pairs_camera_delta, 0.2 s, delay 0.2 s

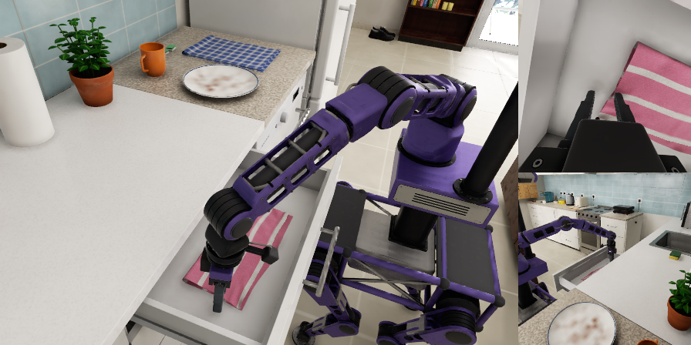R -80 253 746, -13 77 63, 11 -62 78, 32. Camera 1462, 6 -78 -63

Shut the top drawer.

position x=+9 y=-40 z=-27 rotation rx=-1.1 ry=+4.9 rz=+5.1
